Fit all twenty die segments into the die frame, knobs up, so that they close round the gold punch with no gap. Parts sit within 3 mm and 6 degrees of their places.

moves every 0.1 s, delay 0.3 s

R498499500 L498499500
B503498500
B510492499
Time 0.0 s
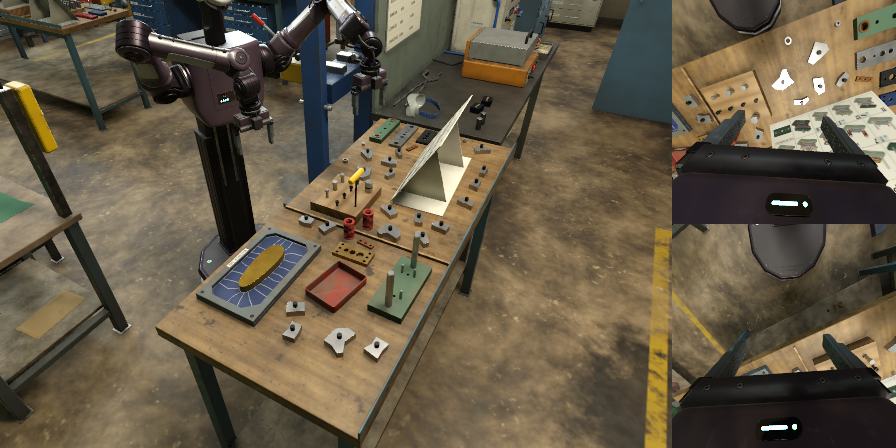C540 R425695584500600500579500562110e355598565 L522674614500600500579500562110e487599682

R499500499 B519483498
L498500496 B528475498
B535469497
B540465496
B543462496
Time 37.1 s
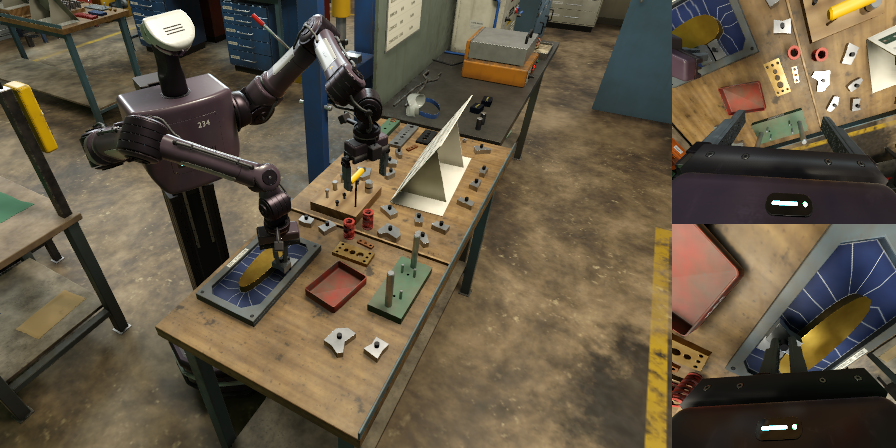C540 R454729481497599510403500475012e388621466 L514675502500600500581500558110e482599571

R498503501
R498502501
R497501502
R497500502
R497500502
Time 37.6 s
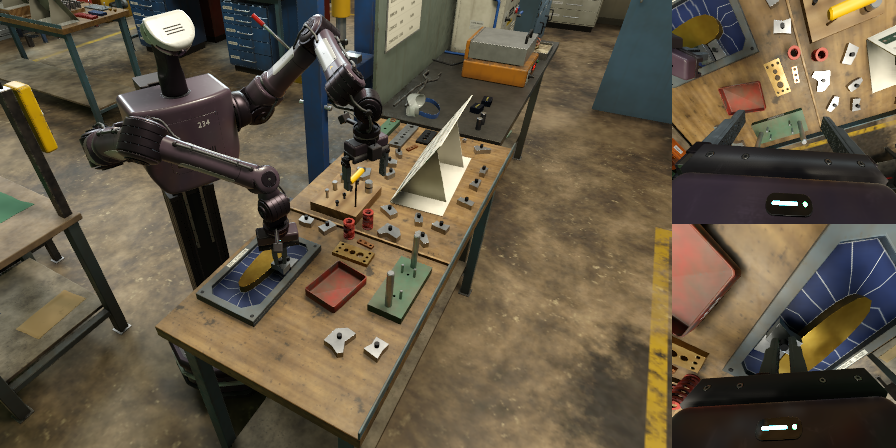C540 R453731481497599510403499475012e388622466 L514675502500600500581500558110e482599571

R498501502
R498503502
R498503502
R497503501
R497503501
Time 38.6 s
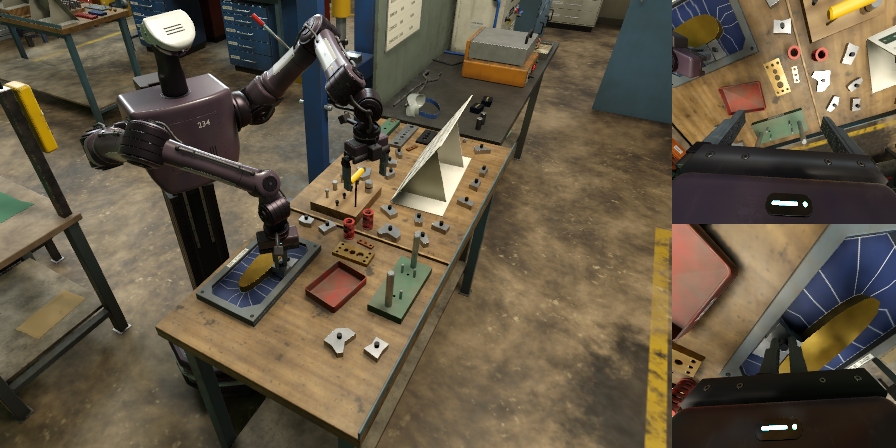C540 R453734482497599510403500475012e389624465 L514675502500600500581500558110e482599571

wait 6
R498500501
hold
R499500501
R499501501e502508497
hold
R498500500
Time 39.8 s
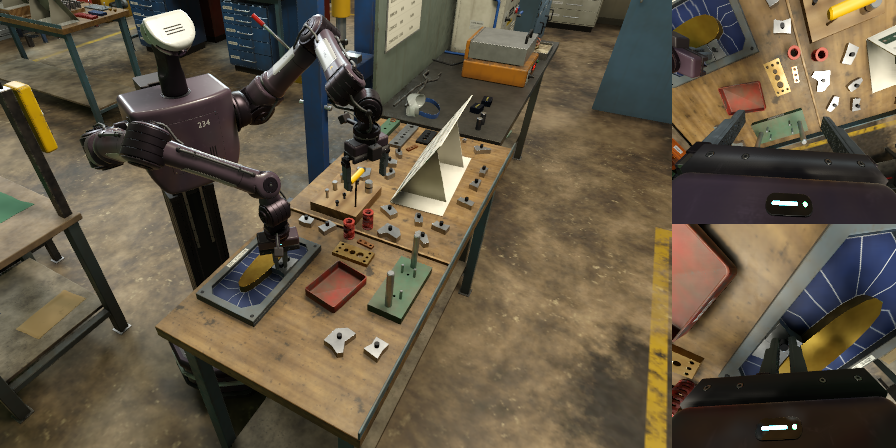C540 R453735482497599510403500475012e390624465 L514675502500600500581500558110e482599571

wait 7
R498500500500500500514
R498500500500500500512
hold
hold
hold
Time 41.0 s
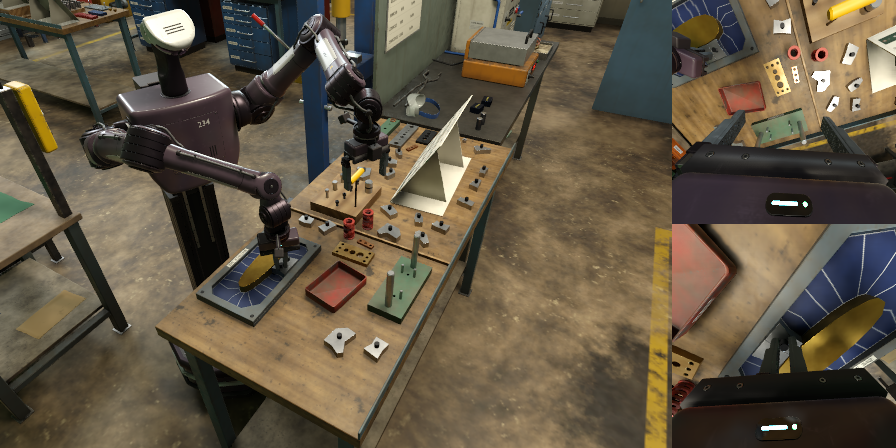C540 R453735482497599510403500475012e390626464 L514675502500600500581500558110e482599571

hold
R499498500
R499492500
R499484500
R499474500
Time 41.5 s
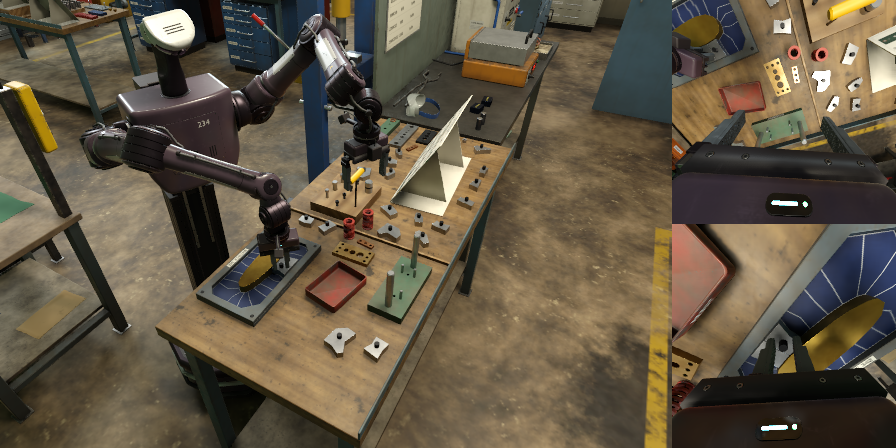C540 R453735482497599510403500475024e390626464 L514675502500600500581500558110e482599571

R498468500500500500526
R498470499
R498476500
R498483500
R499489501
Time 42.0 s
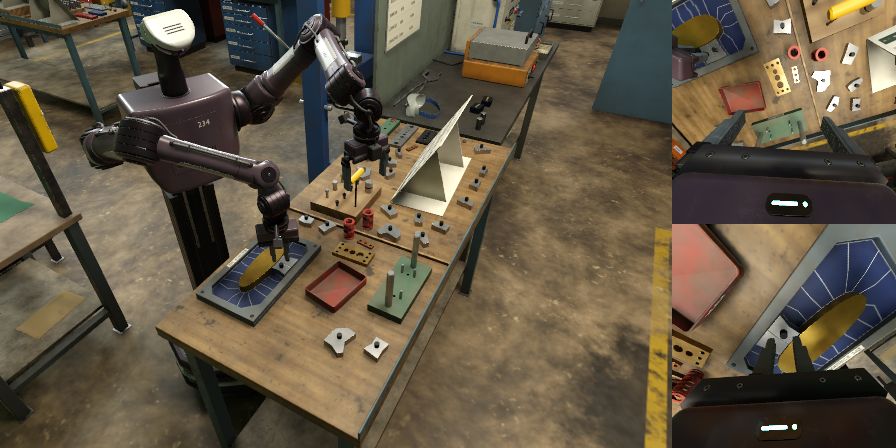C540 R453723481497599510403500475024e386618465 L514674502500600500581500558110e482599571

R499494501
hold
hold
hold
hold
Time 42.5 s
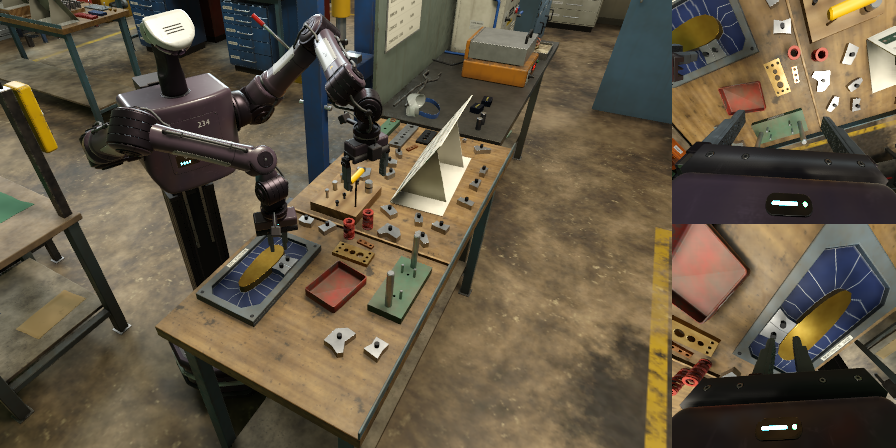C540 R453717481497599510403500475032e384616465 L514675502500600500581500558110e482599571

hold
R492500494
R483500487499500499503
R471499477
R463499469498499499504
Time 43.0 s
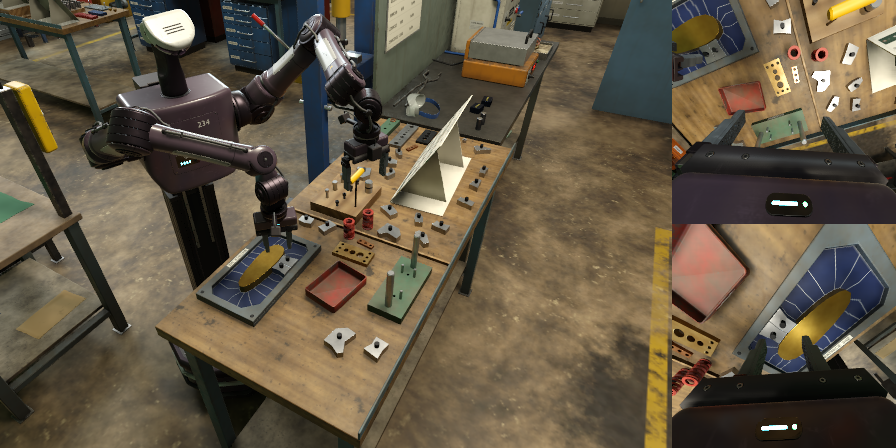C540 R452717480497599510403499475050e383616465 L514675502500600500581500558110e482599571

R461498467
R462498468498500500506e469492488
R463499469
R464500471498500500500e469501487
R463500468498500499500e464511481
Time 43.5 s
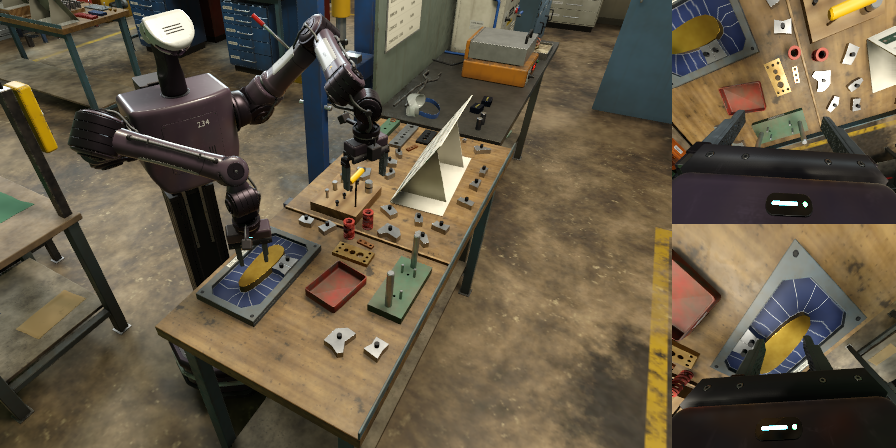C540 R434717464498600507403500475056e366612455 L514674502500600500581500558110e482599571

R461500465498500499503e460517480
R459501463e461518483
R460500464498500500500e464515488
R462498466
R464498468498500500500e468512496
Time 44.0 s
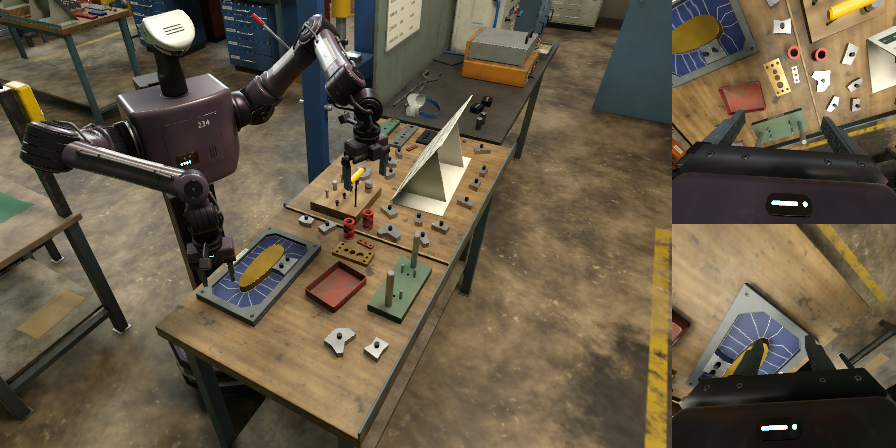C540 R413717445500600504403501475059e344617446 L514674502500600500581500558110e482599571

R468498473498500500500
R474499481
R483499488499500500500
R490500494
R496500498499500500500
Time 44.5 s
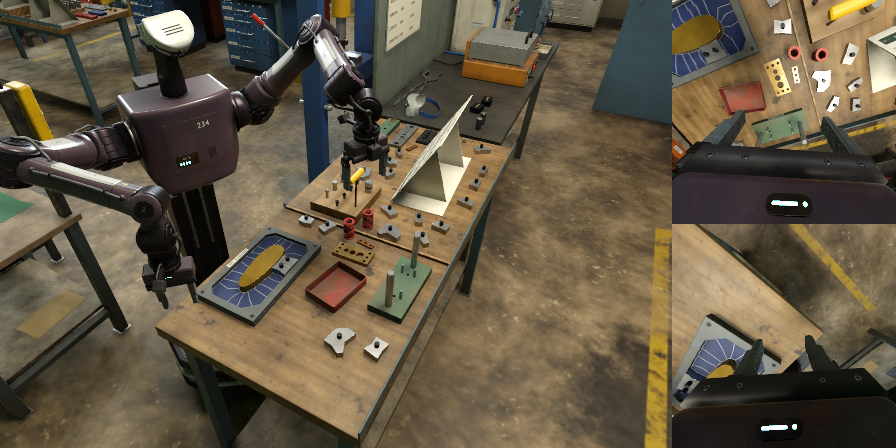C540 R395716429500600501403501474059e326622444 L514674502500600500581500558110e482599571

R499499500
hold
hold
hold
hold
R500500502
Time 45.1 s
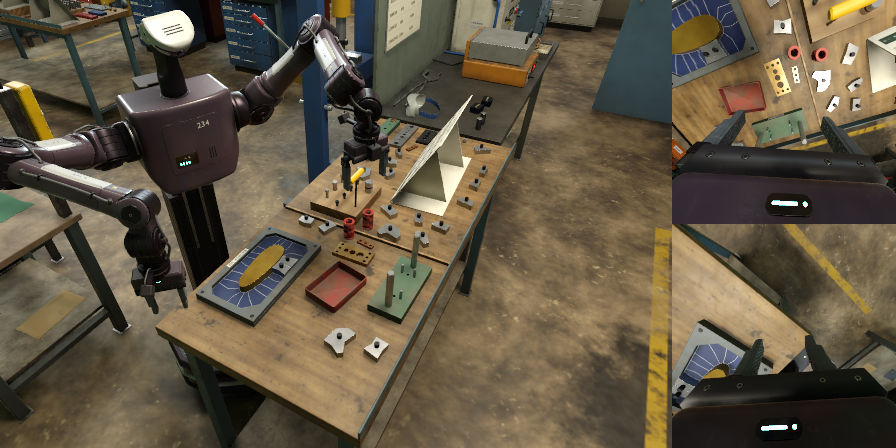C540 R393717427501600500403501474059e324622445 L514674502500600500581500558110e482599571

hold
R500499502
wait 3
R499498500 L499497501
R499492500e504493499 L499492501e500493496
R499484501e504485499 L499484501e501485496
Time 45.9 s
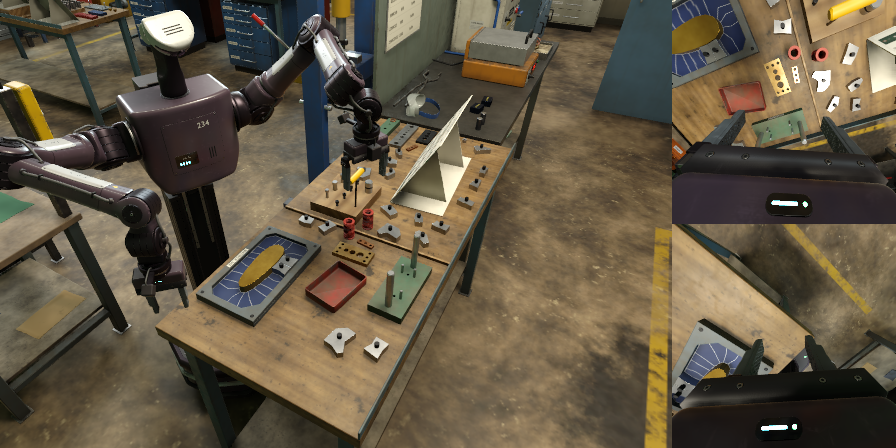C540 R393717427501600500403501474059e324622445 L514674502500600500581500558110e482599571

R500477502e503480499 L499478501e500480496
R499474502e503479500 L499474502e498478495
R499476501e503479500 L499476502e498479495
R499480500e504481499 L499480501e500481495
R499481500e504481499 L499480500e501481495
